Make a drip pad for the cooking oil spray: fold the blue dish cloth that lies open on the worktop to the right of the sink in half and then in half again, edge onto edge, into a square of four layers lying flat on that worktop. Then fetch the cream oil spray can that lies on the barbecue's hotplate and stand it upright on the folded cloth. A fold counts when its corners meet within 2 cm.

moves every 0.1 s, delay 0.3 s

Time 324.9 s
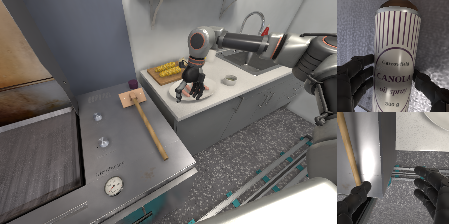C545 R520592366489599492582514555075t500453645i523545647m500546647r477546647e601535333 L235631227455589492576542549059t500540645i523462646m500463646r477463646e343568218

L500498500
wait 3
L504492499500499499500
L507483500500500500500
L509477501
L511473502
L513472504
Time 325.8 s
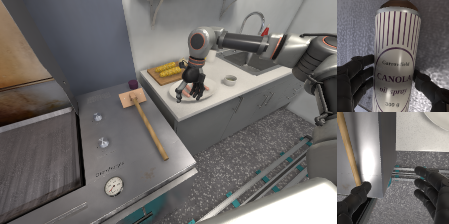C545 R520592366489599492582514555075t500453645i523545647m500546647r477546647e601535333 L236631227456589492576542550059t500540645i523462646m500463647r477463646e342565216

L516473506501500500500
L522475511502500501500
L530477517504500502500
L536480522505500503500e509505465
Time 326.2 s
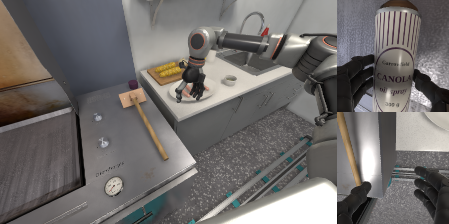C545 R520592366489599492582514555075t500453645i523545647m500546647r477546647e601535333 L240620228455589492576542549059t500540645i523462646m500463647r477463646e342554202

L540486527506500503500
L543490530507501503500
L544492531507501504500
L544492531507501503500
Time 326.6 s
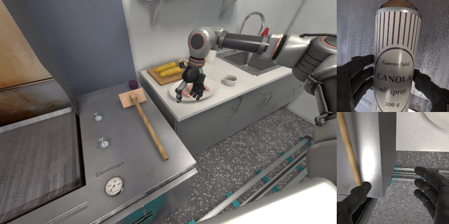C545 R520592366489599492582514555075t500453645i523545647m500546647r477546647e601535333 L250611234452588496574543551059t500540645i523462646m500463647r477463646e346555186

L544492530507501503500
L544492530507501503500e504504492
L544492531507501503500e502504496
L544493531507501503500e501502498
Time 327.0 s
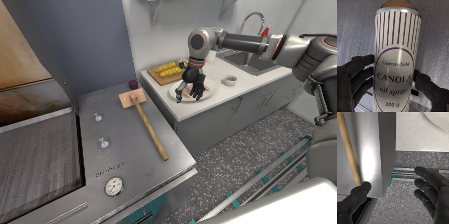C545 R520592366489599492582514555075t500453645i523545647m500546647r477546647e601535333 L271606248445584506572542556059t500540645i523462646m500463647r477463646e350557176

L544493530507501503500e499500502
L543492530507500503500e497499505
L543492530507500504500
L543492531507501504500
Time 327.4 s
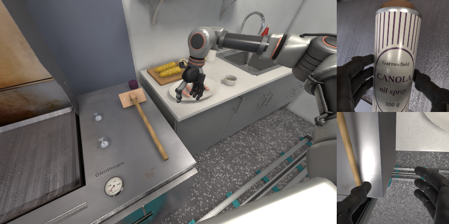C545 R520592366489599492582514555075t500453645i523545647m500546647r477546647e601535333 L287603260441579515569541559059t500540645i523462646m500463647r477463646e351558174

L544493530507501504500
L543492530507501504500
L542492530506501504500
L542492530506501504500
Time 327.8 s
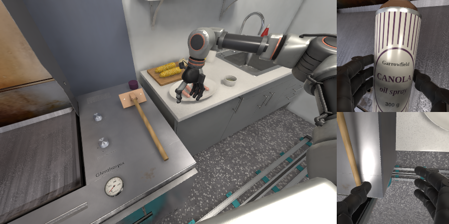C545 R520593366489599492582514555075t500453645i523545647m500546647r477546647e601536333 L306600274435573523567539563059t500540645i523462646m500463647r477463646e349557178

L543492530507501504500
L543492530507500504500
L543492530507500504500
L541493529506501504500
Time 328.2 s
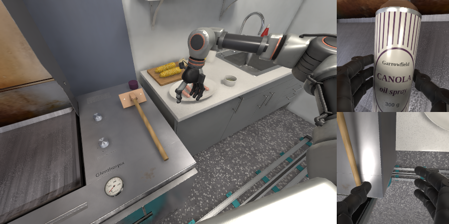C545 R520593366489599492582514555075t500453645i523545647m500546647r477546647e601536333 L327596289431564532565536567059t500540645i523462646m500463646r477463646e345553190

L539493527506501504500e500485554
L533493523505500503500e502485548
L523494516504500503500e504490536
L514497509
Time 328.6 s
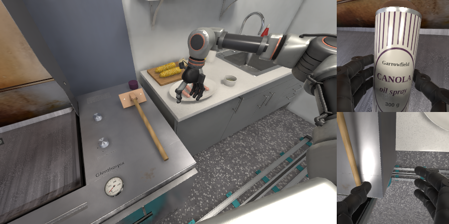C545 R520593366489599492582514555075t500453645i523545647m500546647r477546647e601535333 L346593302427556539563533570059t500539645i523462646m500463646r477463646e341549211

hold
hold
hold
hold
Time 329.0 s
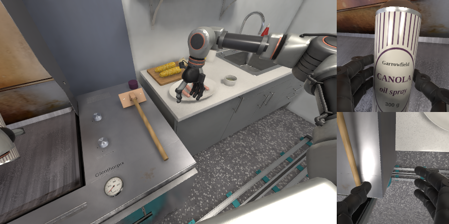C545 R520592366489599492582514555075t500453645i523545647m500546647r477546647e600535333 L356590310425550543562531572059t500539645i523462646m500463646r477463646e342543226

hold
hold
L501500500
hold
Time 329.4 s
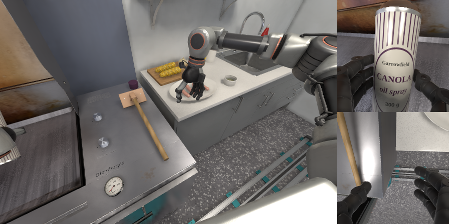C545 R520592366489599492582514555075t500453645i523545647m500546647r477546647e601535333 L356590310425551543562531572059t500539645i523462646m500463646r477463646e343543227

hold
hold
B500499500
B501495499
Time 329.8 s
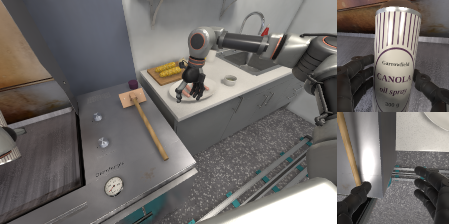C545 R520592366489599492582514555075t500453645i523545647m500546647r477546647e601535333 L357590310425551543562531572059t500539645i523462646m500463646r477463646e343543227

B503489498
B504483498
B505478497
B506474496
B507469495
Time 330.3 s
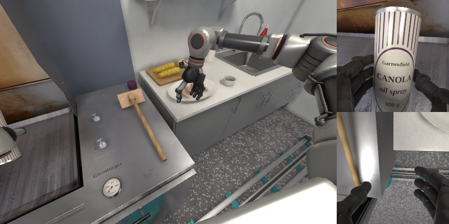C545 R520592366489599492582514555075t500453645i523545647m500546647r477546647e601535333 L357591310425551543562531572059t500539645i523462646m500463646r477463646e342543227

B509464495
B510459494
B511455493
B513452492
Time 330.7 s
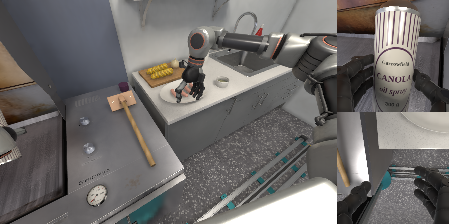C545 R520592366489599492582514555075t500453645i523545647m500546647r477546647e601535333 L357590310425551543562531572059t500539645i523462646m500463646r477463646e343543227

B514448492
B515444492
B516441492
B517439491
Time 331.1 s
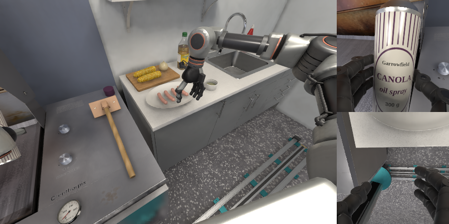C545 R520592366489599492582514555075t500453645i523545647m500546647r477546647e598535332 L357590310425551543562531572059t500539645i523462646m500463646r477463646e340543225

B518437490
B519435490
B521433490
B522432490
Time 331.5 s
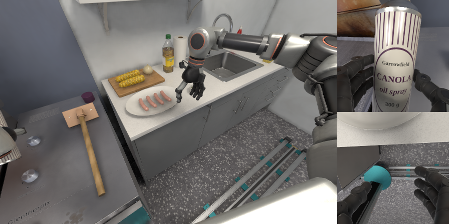C545 R520592366489599492582514555075t500453645i523545647m500546647r477546647e597535331 L357590310425551543562531572059t500539645i523462646m500463646r477463646e339543225

B522431489
B522431489
B523431490
B524432490
